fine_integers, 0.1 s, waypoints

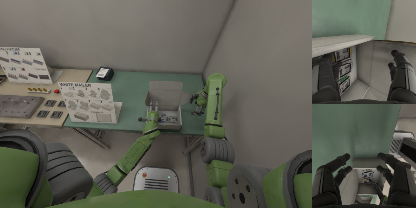R 514 -220 1010, 5 12 -99, -100 -3 -5, 65, tips 18 -41 147, 18 41 147, -18 41 147, -18 -41 147. L 505 47 946, 82 1 -58, 58 2 82, 126, tips 18 74 147, 18 -77 145, -18 -67 149, -18 74 146. Base. Head 4 56. Camera 97 5 1644, 56 4 -83, 7 -100 0
51355,-22033,100994,-21708,21042,744,6526,1822,-4060,14690,1842,4066,14673,-1842,4072,14660,-1842,-4075,14682,50450,4652,94569,16276,16690,8551,12610,1828,7379,14652,1842,-7693,14532,-1842,-6703,14891,-1842,7390,14642,0,0,0,695,9788

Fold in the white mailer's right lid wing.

54906,-22856,100596,-21581,21059,45,6549,1821,-4075,14689,1842,4095,14675,-1842,4142,14680,-1842,-4110,14684,50562,4874,93566,16223,16700,8688,12610,1829,7385,14587,1842,-7644,14551,-1842,-9441,13546,-1842,7351,14613,1,-2,-1,684,9784
